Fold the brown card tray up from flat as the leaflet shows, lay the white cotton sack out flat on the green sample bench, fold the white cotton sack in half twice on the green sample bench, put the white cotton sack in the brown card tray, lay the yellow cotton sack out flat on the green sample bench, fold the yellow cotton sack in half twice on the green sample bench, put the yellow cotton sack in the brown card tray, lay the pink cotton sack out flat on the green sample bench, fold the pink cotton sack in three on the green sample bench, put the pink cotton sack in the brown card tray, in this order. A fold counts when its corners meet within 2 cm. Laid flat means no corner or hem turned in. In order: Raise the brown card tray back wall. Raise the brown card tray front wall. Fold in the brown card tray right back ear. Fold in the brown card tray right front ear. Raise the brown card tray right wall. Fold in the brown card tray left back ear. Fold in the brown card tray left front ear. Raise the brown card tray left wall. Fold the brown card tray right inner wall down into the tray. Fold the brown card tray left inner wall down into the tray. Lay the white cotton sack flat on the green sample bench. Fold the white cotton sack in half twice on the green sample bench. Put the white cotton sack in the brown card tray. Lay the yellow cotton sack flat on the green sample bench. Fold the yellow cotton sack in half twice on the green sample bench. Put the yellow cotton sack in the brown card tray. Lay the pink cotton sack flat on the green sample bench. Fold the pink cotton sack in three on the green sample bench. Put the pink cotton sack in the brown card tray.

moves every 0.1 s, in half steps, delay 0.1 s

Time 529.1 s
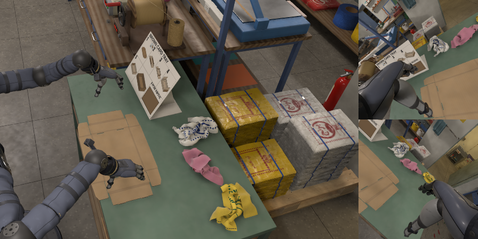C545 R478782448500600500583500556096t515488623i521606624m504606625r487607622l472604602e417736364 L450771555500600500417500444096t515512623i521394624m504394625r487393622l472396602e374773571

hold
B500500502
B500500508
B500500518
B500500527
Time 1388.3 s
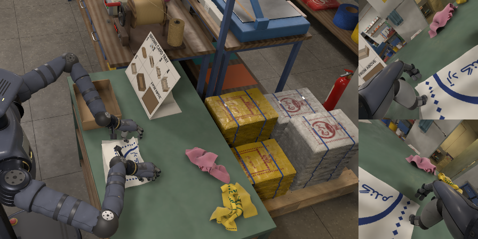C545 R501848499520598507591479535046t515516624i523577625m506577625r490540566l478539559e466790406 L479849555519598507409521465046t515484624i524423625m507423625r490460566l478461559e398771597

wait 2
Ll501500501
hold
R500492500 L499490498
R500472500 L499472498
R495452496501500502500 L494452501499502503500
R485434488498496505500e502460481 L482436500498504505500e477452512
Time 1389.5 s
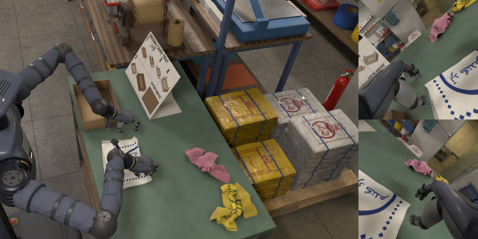C545 R496834495514599506591485539046t515516624i523577625m506577625r490540566l478539559e465780400 L473834554514599505406515469045t515483624i524423625m507423625r490460566l479461560e390759601

R438460449489482526500 L419458496490518525500
R438460449489482526500 L418460497491518527500
R444462452491482522500 L427464497492518524500
R456470462494486519500 L443470498492514520500
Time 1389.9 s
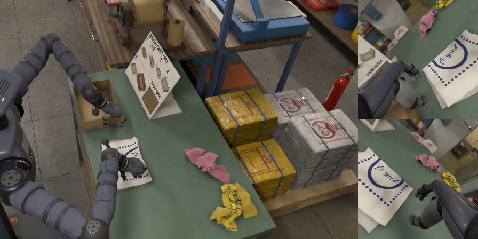C545 R480824482494600498585506552046t515516624i523577625m506577625r490540566l478539559e460773388 L452823553494600497402493482045t515483624i524423625m507423625r490460566l479461560e376752607

R471482474494492514500 L463480498496508513500
R490492489496496506500 L484494499
L498500501499502503500
hold
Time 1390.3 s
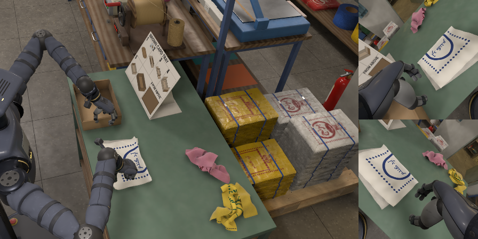C545 R473819476485599494580516558046t515516624i523577625m506577625r490540566l478539559e457771383 L443819553484599494402484490045t515483624i524423625m507423625r490460566l479461560e369751609

L500500500
R503502505 L500502491499504498500t500496500i500504500m500505500
R512506514502502499500e507494514 L505506470499512494500
R527514527502506499500 L512514444499524489500t500496500i500504500m500505500e532498488
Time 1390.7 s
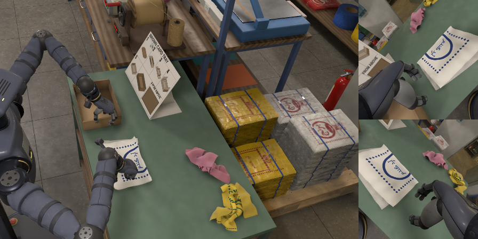C545 R474819476485599494580516558046t515516624i523577625m506577625r490540566l478539559e457771384 L443819552484599494402484491043t515482624i524424625m507425625r490460566l479461560e370751609

R540518538504508498500 L517520419499534485500t500497500i500504500m500503500e549500482
R546524546504508495500 L521524404499542480500t500497500i500504500e559508479
R548524550504508495500 L520524398498544479500t500499500i500500501e564518476
R546524551504508495500 L520524398496544479500t501485497i499506499m499508498r500500498l500500498e567524473
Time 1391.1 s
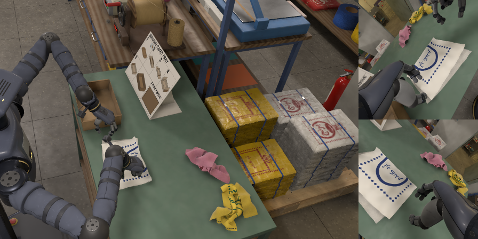C545 R481823484486599497583514554046t515516624i523577625m506577625r490540566l478539559e461772391 L447823536494600496401494515033t515478624i524429625m507430625r490460566l479461560e379752605

R545524549504508495500 L521524400496544479500t500497500i500502500m500502500r500500499l500500499e566528471
R543526545504508495500 L520526402495546478500t501485497i499509498m500507498r500500498l500500498e562534468
R542528539504506495500 L520532407494546479500t499506502i501498501m500496501r500500501l500500501
R538532530503504496500 L517540415492546479500
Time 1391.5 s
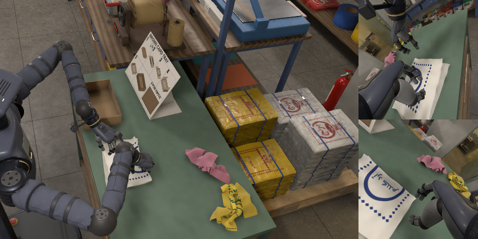C545 R491829495488599500586510550046t515516624i523577625m506577625r490540566l478539559e466775402 L452828514507600494412509547020t516469623i523434625m506435624r490460565l479461558e394757598

R532538519 L513548424490546480500
R530542514 L511552434490546480500
R525542510 L512554440489542483500
R519538506502500499500 L509548453491534487500
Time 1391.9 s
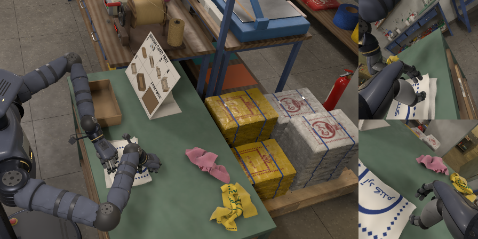C545 R499837500489599501587509548046t515516624i523577625m506577625r490540566l478539559e468779408 L455838497517597483436524573029t515475625i524431626m506431625r490460566l479461559e404768592

R511532503 L505538475495520491500
R503528501 L502528490
R496524500 L499522498
R492518497 L501518502
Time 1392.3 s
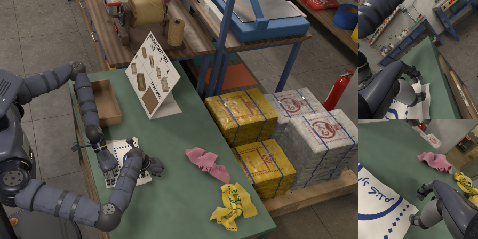C545 R502844501489599502587508548046t515516624i523577625m506577625r490540566l478539559e468783409 L456847489520595477451530582029t515475625i524431626m506431625r490460566l479461559e408776589

R487512496 L501512502
R483504493
R482502491
R480500492e498492487 Lt500502500
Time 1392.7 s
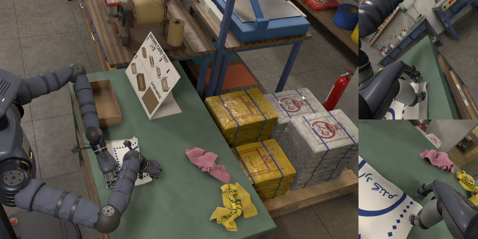C545 R499847500490599502587508548046t515516624i523577625m506577625r490540566l478539559e467785408 L457849490520595477451531581029t515475625i524431626m506431625r490460566l479461559e407779589

R480500492
R483498493
R486502494
R491502496
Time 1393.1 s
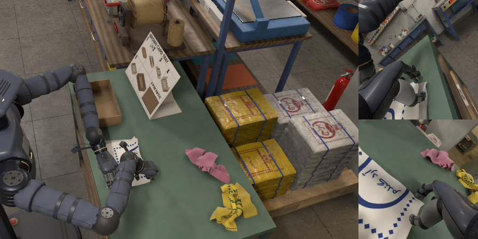C545 R495847498490599502587508548046t515516624i523577625m506577625r490540566l478539559e467784406 L456849490520595477451531581029t515475624i524431626m506431625r490460566l479461559e408779589

Lt501503500
hold
hold
hold
R501490502t500508500i500493500m500492500 L499500503t500497501i500505500m500505500
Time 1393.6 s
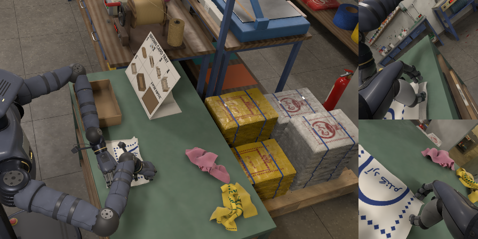C545 R494847498490599502587508548046t515516624i523577625m506577625r490540566l478539559e467784405 L456849490520595477451531581029t515475624i524431626m506431625r490460566l479461559e408779589

R504478503t500512500i500488500m500488500 L498496505
R505468502501500502500t500511500i500488500m500489500 L495490512t500496500
R498464496505500504500t501510498i500495499m500495498r500500499l501500500 L493486517t500496499i499504499m500502499
R473470478515500512500t500500501i500497500m500498500r500500501 L490488532t500498500i500500499m501500500
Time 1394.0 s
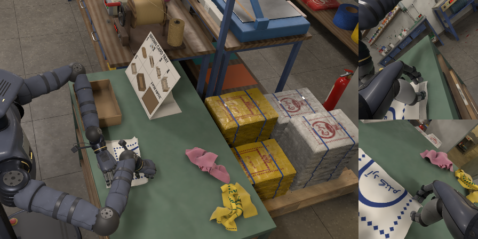C545 R495844498489599502587508548025t515526624i523567626m506566626r490540566l478539559e467783405 L456848491520595477450530581022t515472625i524435626m506435625r490460566l479461559e407778590

R446482460526500520500t500504499i500496499m500496499r500501500 L484492548
R428494451531500525500t502519494i499488497m500489496r500500498l500500498e459506406 L484498553
R420504453527500522500t500505499i500498499m500498499r500500499l500499500 L485502546
R418516459516500514500t499495502i500504501m500504502r500500501 L492508529i500500501m499500500
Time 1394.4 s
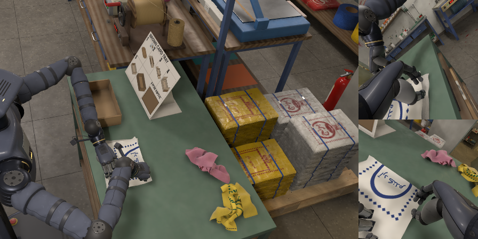C545 R484839492477595519586511550010t516535622i523560624m506560624r490541565l479540559e461783391 L453847500521595477451531581020t515470625i524436625m507436625r490460566l479461559e400773596

R419528465506500508500i501507502 L497516513
R433530474r500500501l500500501 L500516504
R452530482 L501512502
R475528490t500499500
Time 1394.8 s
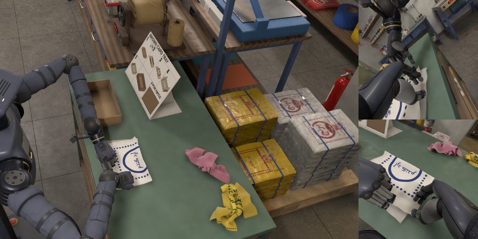C545 R467844485471592526585513551018t515531624i524564625m506564625r490540566l479539559e453786379 L452849504520595476451531581020t515470625i524436626m506436625r490460566l479461559e398774598

R492526497 Lt500501500
R500520500
R501512502 Lt500502500
R500506500
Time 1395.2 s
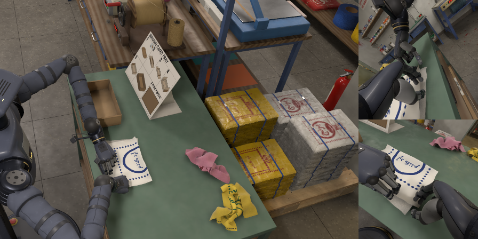C545 R464849483470592526585513551019t515530624i524564625m506564626r490540566l478539560e452788378 L452849504520595477451531581019t515469624i524436626m506436625r490460566l479461559e398774598

hold
Lt499502500
Lt499503500
Rm500501500
R500502500
Lt499503501
R501504502
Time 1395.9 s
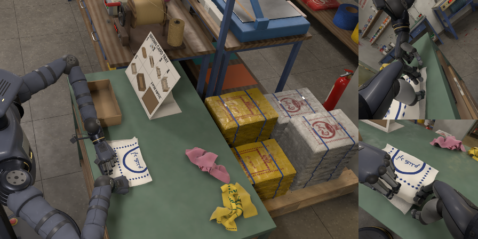C545 R464850483470592526585513551019t515530624i524564625m506564625r490540566l478539560e452789378 L452850504520595477451531581020t515470624i524436626m506436625r490460566l479461559e398774598

Rm500502501
hold
R498502501 Lt500503501
Rm501503502
hold
Rm501503502 Lt500504501
R496504500m500504502
R491504500
R486502498
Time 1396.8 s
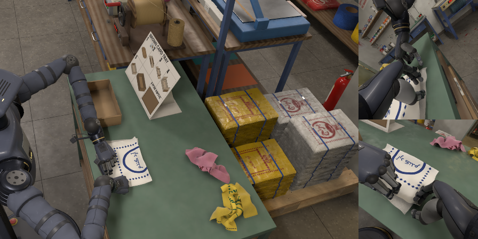C545 R464850483471592526585513551019t515530624i524564625m507564625r490540566l478539560e452789378 L452849504520595477451531581020t515470624i524436626m506436625r490460566l479461559e398774598

R483502497
R483502497
R483502497
R481500498m499501501
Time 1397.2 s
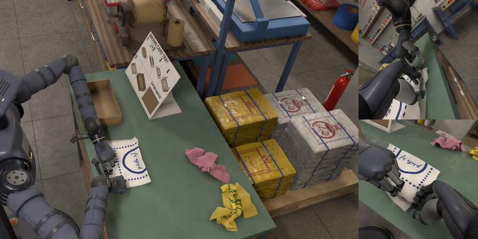C545 R461849483471592526585513551020t515530624i524564625m507566626r490540566l478539560e452789378 L452849504520595477451531581020t515470624i524436626m506436625r490460566l479461559e398774598

R480500501
R481500503m499500500 Lt500505501
R484498504
R487498502m500499499
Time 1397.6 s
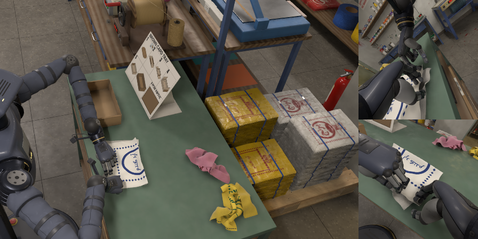C545 R457849483471592526585513551020t515530624i524564625m506566626r490540566l478539560e451790378 L452849504520595477451531581020t515470624i524436626m506436625r490460566l479461559e398774598

R490500503
Rm501499499 Lt499505501
R498500501
Rm500499500
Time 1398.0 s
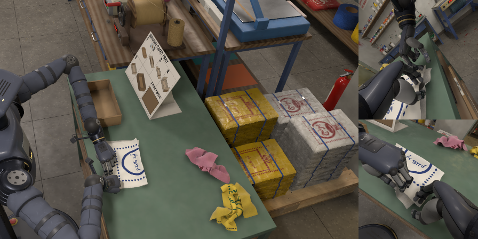C545 R455849483470592526585513551020t515530624i524564625m506565625r490540566l478539560e451790378 L452849504520595477451531581020t515470624i524436626m506436625r490460566l479461559e398774598

hold
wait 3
R503500501
R509502500
R516502501
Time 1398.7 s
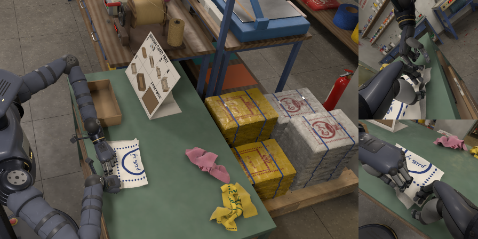C545 R455849483470592526585513551019t515530624i524564625m506564625r490540566l478539560e451790378 L452849504520595477451531581020t515471625i524436626m506436625r490460566l479461559e398774597

R524502499
R529504499
R529504499
R528504497
